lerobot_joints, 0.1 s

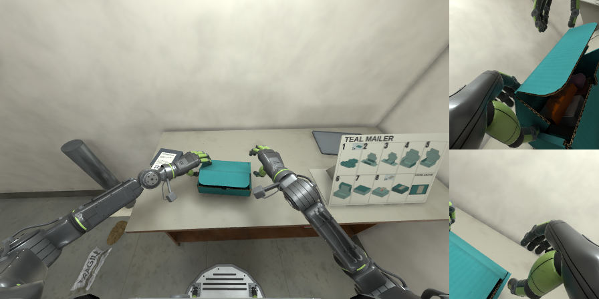R joints 7 30 -26 131 3 -55 38, 472 -115 991, 51 26 -82, 82 13 56, 57, tips 15 10 124, 21 83 125, 4 83 125, -13 83 121, -28 85 110. L joints 29 47 -51 102 88 -15 -42, 504 89 918, 41 -45 -80, -45 66 -60, 47, tips 16 -17 124, 21 -79 125, 4 -78 125, -13 -79 121, -28 -81 109. Torso joints 479. Base. Head 0 46. Camera 102 -1 1449, 70 0 -72, 0 -100 0
{"right_j1.pos": 7.1, "right_j2.pos": 29.5, "right_j3.pos": -25.7, "right_j4.pos": 131.1, "right_j5.pos": 2.8, "right_j6.pos": -54.6, "right_j7.pos": 38.0, "right_grip.pos": 60, "right_thumb_x.pos": 15.0, "right_thumb_y.pos": 10.5, "right_thumb_z.pos": 123.9, "right_index_x.pos": 21.0, "right_index_y.pos": 82.9, "right_index_z.pos": 125.1, "right_middle_x.pos": 4.0, "right_middle_y.pos": 82.8, "right_middle_z.pos": 125.3, "right_ring_x.pos": -12.8, "right_ring_y.pos": 83.3, "right_ring_z.pos": 121.2, "right_little_x.pos": -27.6, "right_little_y.pos": 85.3, "right_little_z.pos": 109.5, "left_j1.pos": 29.2, "left_j2.pos": 46.7, "left_j3.pos": -51.2, "left_j4.pos": 101.6, "left_j5.pos": 88.3, "left_j6.pos": -15.2, "left_j7.pos": -42.5, "left_grip.pos": 49, "left_thumb_x.pos": 16.2, "left_thumb_y.pos": -17.0, "left_thumb_z.pos": 123.9, "left_index_x.pos": 21.2, "left_index_y.pos": -79.5, "left_index_z.pos": 125.3, "left_middle_x.pos": 4.5, "left_middle_y.pos": -78.4, "left_middle_z.pos": 124.7, "left_ring_x.pos": -12.7, "left_ring_y.pos": -79.0, "left_ring_z.pos": 121.3, "left_little_x.pos": -27.7, "left_little_y.pos": -81.3, "left_little_z.pos": 109.1, "t1.pos": 478.9, "forward.pos": 0.0, "left.pos": 0.0, "turn_left.pos": 0.0, "pan.pos": 0.1, "tilt.pos": 45.9}

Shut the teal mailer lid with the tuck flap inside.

{"right_j1.pos": 11.6, "right_j2.pos": 20.4, "right_j3.pos": -31.2, "right_j4.pos": 134.5, "right_j5.pos": -7.6, "right_j6.pos": -72.5, "right_j7.pos": 36.9, "right_grip.pos": 60, "right_thumb_x.pos": 14.9, "right_thumb_y.pos": 10.6, "right_thumb_z.pos": 123.9, "right_index_x.pos": 21.1, "right_index_y.pos": 83.0, "right_index_z.pos": 125.1, "right_middle_x.pos": 4.1, "right_middle_y.pos": 83.0, "right_middle_z.pos": 125.3, "right_ring_x.pos": -12.8, "right_ring_y.pos": 83.4, "right_ring_z.pos": 121.3, "right_little_x.pos": -27.6, "right_little_y.pos": 85.2, "right_little_z.pos": 109.6, "left_j1.pos": 29.1, "left_j2.pos": 46.6, "left_j3.pos": -51.3, "left_j4.pos": 101.1, "left_j5.pos": 88.9, "left_j6.pos": -15.4, "left_j7.pos": -43.3, "left_grip.pos": 53, "left_thumb_x.pos": 14.1, "left_thumb_y.pos": -9.0, "left_thumb_z.pos": 124.9, "left_index_x.pos": 21.1, "left_index_y.pos": -72.5, "left_index_z.pos": 125.3, "left_middle_x.pos": 4.5, "left_middle_y.pos": -77.8, "left_middle_z.pos": 124.7, "left_ring_x.pos": -12.7, "left_ring_y.pos": -79.0, "left_ring_z.pos": 121.3, "left_little_x.pos": -27.7, "left_little_y.pos": -81.3, "left_little_z.pos": 109.1, "t1.pos": 478.8, "forward.pos": 0.0, "left.pos": -0.1, "turn_left.pos": 0.0, "pan.pos": 0.2, "tilt.pos": 45.8}
